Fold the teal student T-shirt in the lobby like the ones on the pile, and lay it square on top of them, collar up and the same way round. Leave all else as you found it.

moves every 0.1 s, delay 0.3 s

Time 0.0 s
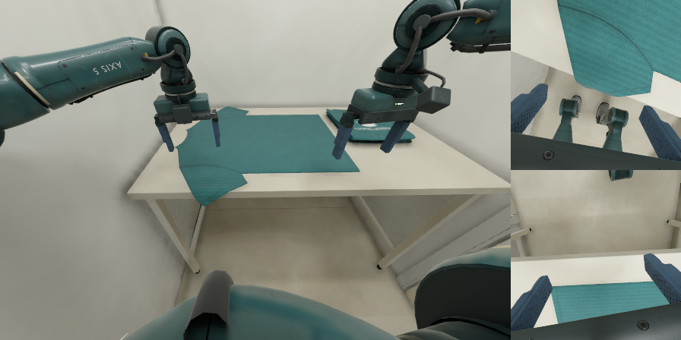C541 R559554329500600500402500481110e611494275 L459563348501600500598499520110e411520291 E489541

hold
B500498499
B501493495
B502486490
B502479485
B503474481
B503470479
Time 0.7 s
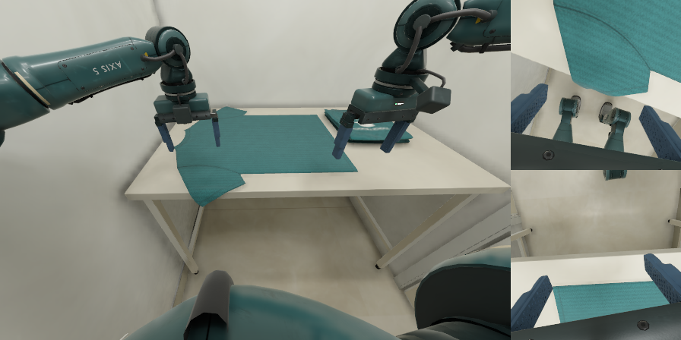C541 R559554329500600500402500481110e610494275 L459563348501600500598499520110e410520291 E489541

B504467477
B504466476
B504467475
B503469477
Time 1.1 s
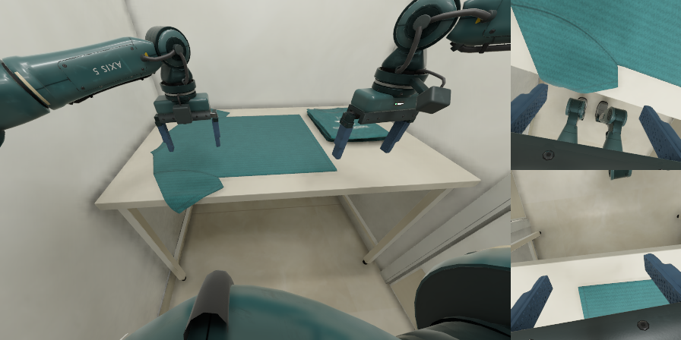C541 R559554329500600500402500481110e611494275 L459563348501600500598499520110e411520291 E489541

B503472480
B502477483
B502483487
B501489492
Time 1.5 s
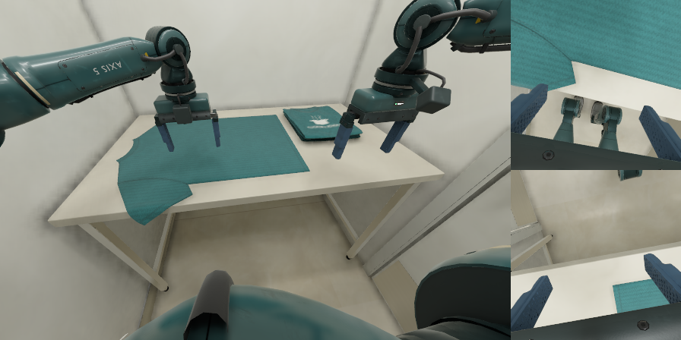C541 R559554329499600500402499481110e611494275 L459563348501600500598499520110e411520291 E489541

hold
hold
hold
hold
